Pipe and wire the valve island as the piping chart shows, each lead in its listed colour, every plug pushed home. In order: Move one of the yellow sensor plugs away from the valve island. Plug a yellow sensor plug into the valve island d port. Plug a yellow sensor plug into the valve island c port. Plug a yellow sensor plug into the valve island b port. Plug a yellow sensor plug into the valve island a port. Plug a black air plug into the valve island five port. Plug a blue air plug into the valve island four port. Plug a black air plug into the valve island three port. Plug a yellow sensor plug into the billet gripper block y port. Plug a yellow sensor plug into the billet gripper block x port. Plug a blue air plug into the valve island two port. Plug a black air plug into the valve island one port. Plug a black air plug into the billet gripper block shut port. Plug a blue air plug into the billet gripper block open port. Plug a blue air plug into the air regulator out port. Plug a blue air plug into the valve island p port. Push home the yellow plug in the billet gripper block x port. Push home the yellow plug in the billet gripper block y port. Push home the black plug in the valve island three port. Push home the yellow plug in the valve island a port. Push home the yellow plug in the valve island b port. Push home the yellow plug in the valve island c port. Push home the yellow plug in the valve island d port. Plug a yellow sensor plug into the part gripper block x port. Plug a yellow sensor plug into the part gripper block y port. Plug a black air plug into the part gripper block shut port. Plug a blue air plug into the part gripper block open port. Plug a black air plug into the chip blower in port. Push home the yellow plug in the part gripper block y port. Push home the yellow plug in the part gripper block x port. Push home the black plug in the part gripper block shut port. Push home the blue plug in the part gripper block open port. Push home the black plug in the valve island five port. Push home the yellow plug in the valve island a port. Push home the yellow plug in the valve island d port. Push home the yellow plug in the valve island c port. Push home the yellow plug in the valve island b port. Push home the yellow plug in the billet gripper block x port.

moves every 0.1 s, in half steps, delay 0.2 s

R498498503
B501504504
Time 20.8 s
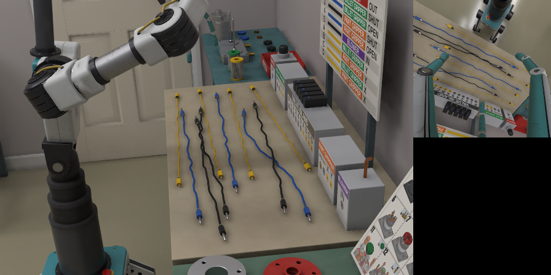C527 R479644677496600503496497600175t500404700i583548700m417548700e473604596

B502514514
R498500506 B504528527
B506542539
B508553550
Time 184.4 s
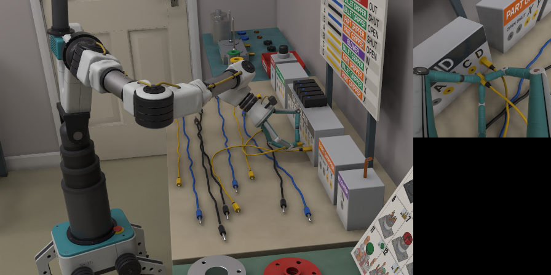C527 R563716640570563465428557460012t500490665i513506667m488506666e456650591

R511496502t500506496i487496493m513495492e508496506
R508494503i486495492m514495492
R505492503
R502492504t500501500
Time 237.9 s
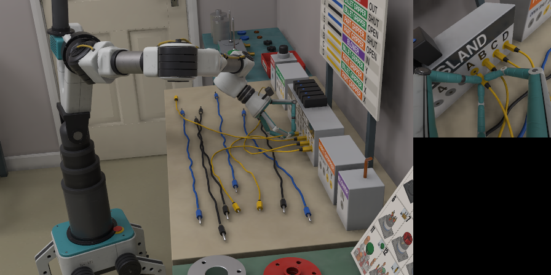C527 R563716658572561467430558458009t500493665i512505668m487504668e473627608

R508494503i484494490m516494490e502516494
R506494502m517494490e500516493
Rt500503500m517494490e496516495
Rt500502500
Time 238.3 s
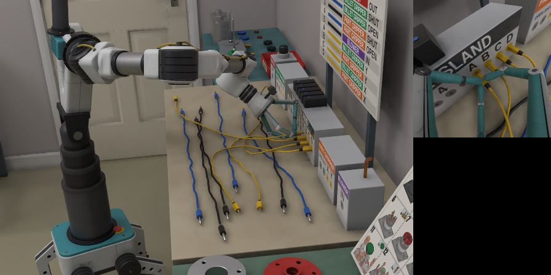C527 R565716658571561467431556455008t500495662i512505667m487504668e473629608

Ri484494490m516495490
R502496501
Rt500501501i485495491
hold
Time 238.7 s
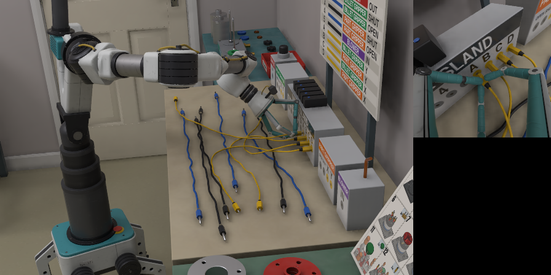C527 R565715658572561467431556455008t500495662i512505668m487504668e473631607

hold
R502498501499498497500t500500502
R502498501502498494500e493516488
R502498501502494489500i485496491m516496490e486526481
R503496499502492487500t500499502
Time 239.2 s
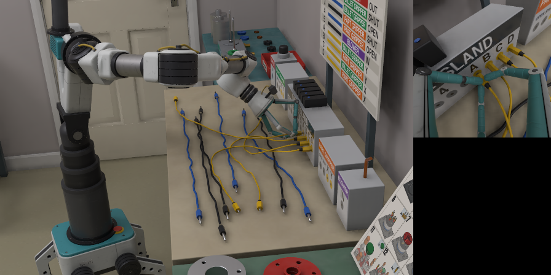C527 R565715659572561467431556454008t500495663i512505668m487505668e473631607

R504496501500492486500
R504494501500494486500t500502500i482494489m519494488
R508494503t500509495i475490482m526490482
R512494503t500510494i474489481m527489481
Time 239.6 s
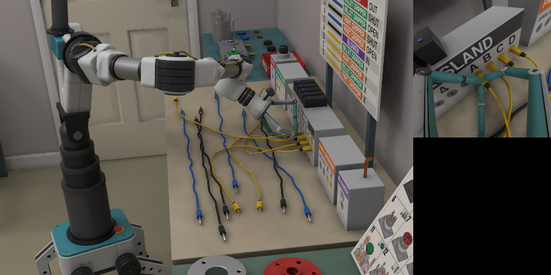C527 R566715659577556470437561452008t500494664i512505667m487505667e471634604

R515494503501498498500m527489480
R517494504m527489481
R515494503t500507498
R512494503t500505500
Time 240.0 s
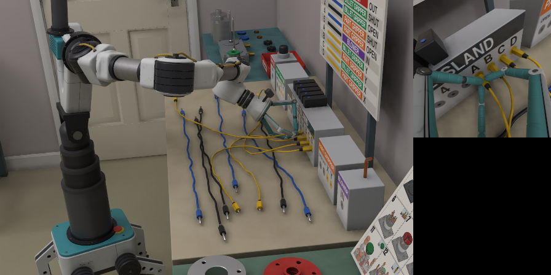C527 R567714659580553472440563451007t500496662i511506667m487506667e470635604

R512494503
hold
Rt500504500m528489479
hold
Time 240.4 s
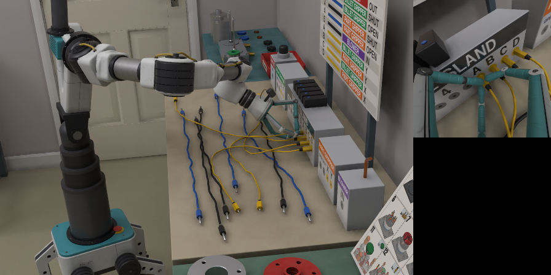C527 R568714659580553472440564451007t500498661i511507667m487506667e470635604

Rt500504501i473489480
hold
hold
R502496501
R499498502t500502502
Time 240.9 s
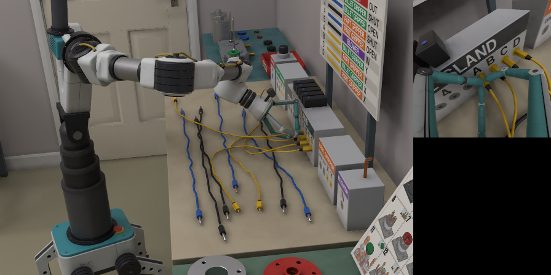C527 R568714659580553472440564451007t500498661i511507667m487506667e471635604

R496498502m529490478
R494498501
R493498503
hold
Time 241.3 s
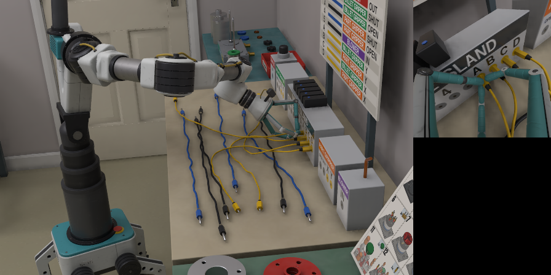C527 R568714659580553472441564451007t500497662i511506667m488506668e470635604

R493498503t500502502i473489478m529490476
hold
hold
Rt500500504i474491481m527492479
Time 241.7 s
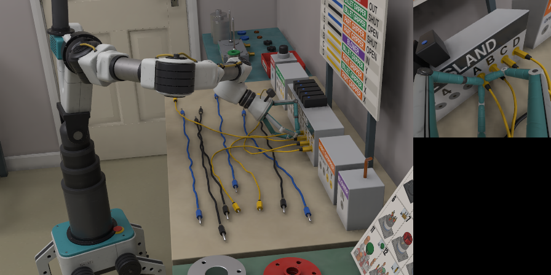C527 R568714659580553472441564451007t500497662i511506668m488505668e470635604

Rt500498504i478493484m523494482
Rt500498503i485496491m515496490
R492496502t500501499i495499498m505499498
R488492504t500502497i500501500m500501500
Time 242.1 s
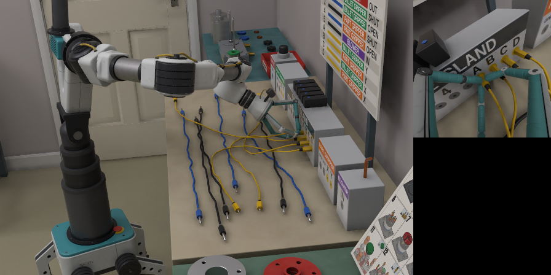C527 R568714659580553472441564451008t500494666i511506667m488505668e470635604

R472484505t500501497i501501500m499501500
R454472508t500501499i500501500m500501500
R437454508t500499500
R428442507t500492502i503502500m497503500
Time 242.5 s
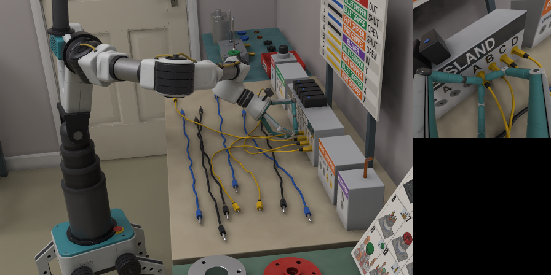C527 R566713660580553472440564451010t500495663i513506668m487505668e470635603

R435440507t500487503i506504500m494505500
R449452504t500488503i505503500m496504500
R469470503t500493502
Rt500497501
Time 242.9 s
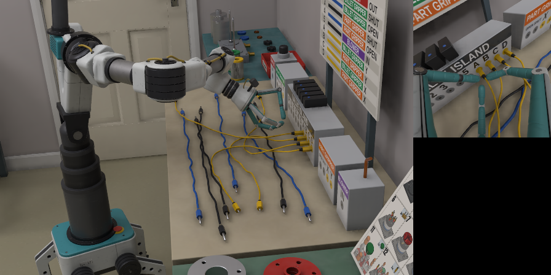C527 R554704661580553473441564451022t500485666i516509668m483509668e464636598

hold
Rm500500499
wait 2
R496498507500498500500t500498500i501501499m499501500
R494500516502492501500
R487502530504484505500
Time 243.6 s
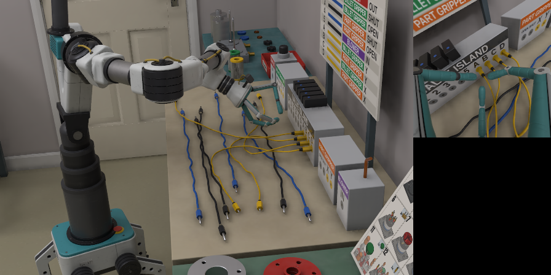C527 R552702661580553472440564451027t500481667i517510668m483510667e463636597

R483506539506478509500
R480506552509472511500
R477508559511466512500
R474508564511462512500
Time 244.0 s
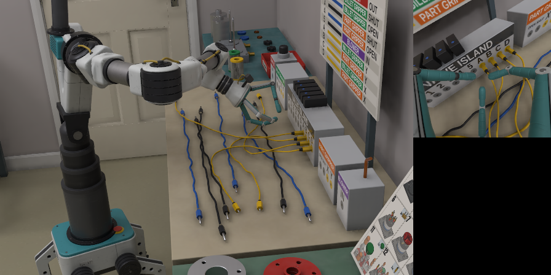C527 R550703666580556479443563448030t500479667i518511667m482511667e462636596

R473508566510462514500
R470510567510462514500
R464510568512462515500
R457508565509460516500
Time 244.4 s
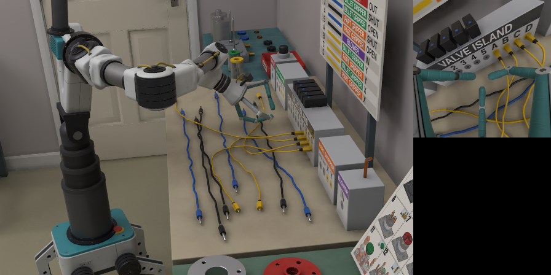C527 R546706678578563499449562440030t500479667i518511667m482511667e458639593

R451504563508460517500
R446502563506460516500
R442502562505462518500e493500493
R439502563505462518500e498498496
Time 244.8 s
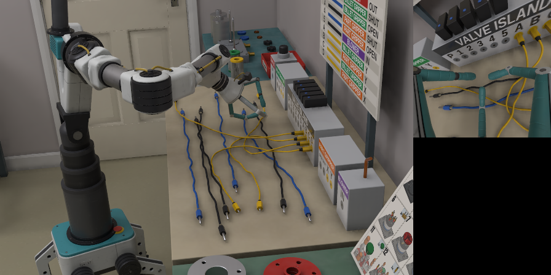C527 R539708691569569519458561433030t500479667i518511667m482511667e456640591

R436500563505462518500
R432504563503462517500
R427506562502462518500
R418508561501462517500
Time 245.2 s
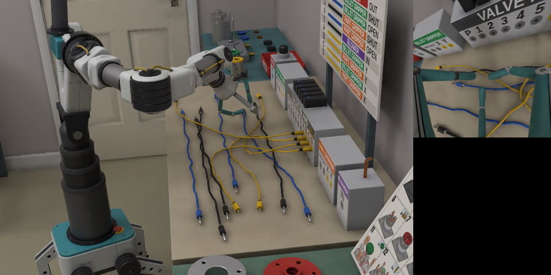C527 R527709703556575536468559426030t500479667i518511667m482511667e456640591

R409512560499462519500
R401516559498462518500
R395520560498462518500
R393522559496462517500
